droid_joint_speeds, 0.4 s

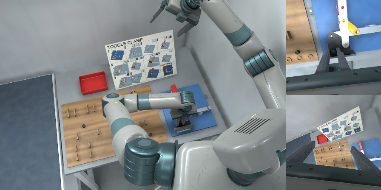R joints 84 -10 -49 69 62 -97 72, 683 221 557, 23 43 -87, -2 -89 -45, 128. L joints 48 28 -83 110 51 -89 102, 455 89 75, 0 0 -100, 38 -93 0, 24. Torso joints 929. Camera -100 211 1292, 50 8 -86, 13 -99 -1

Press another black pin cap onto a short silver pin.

[0.00, 0.00, 0.00, 0.00, 0.00, 0.00, 0.00, 0.00, -0.02, 0.33, 0.06, 0.37, 0.05, -0.04, 0.01, 0.75, 0.000]
